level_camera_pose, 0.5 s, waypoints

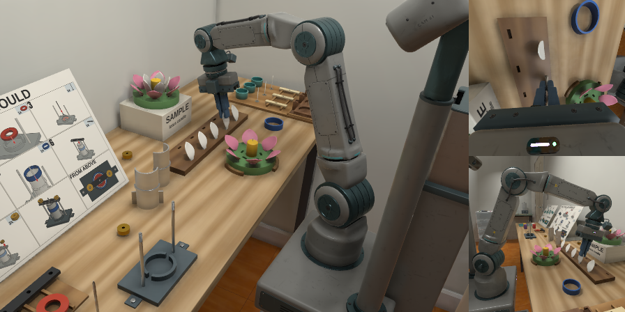R 8 585 1188, 24 96 -12, 86 -26 -43, 4. Camera 649, 3 52 85, 100 -6 0
R502646547524596488586474457004

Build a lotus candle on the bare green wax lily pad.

R503631544523597488586474457005
